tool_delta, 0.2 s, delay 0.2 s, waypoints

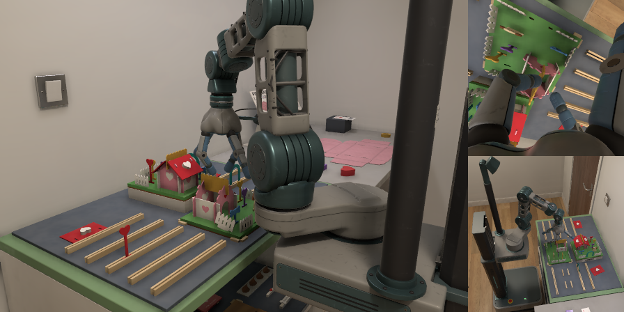R -37 306 969, -3 100 -3, -82 -4 -57, 27, tips 0 -23 157, 124 0 139, 0 23 158, -124 0 139. Base. Camera 470, 0 27 96, 100 0 0

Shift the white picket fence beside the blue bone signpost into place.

R523506506503499563501t500500500i500500500m500500500r500500499 B500500500
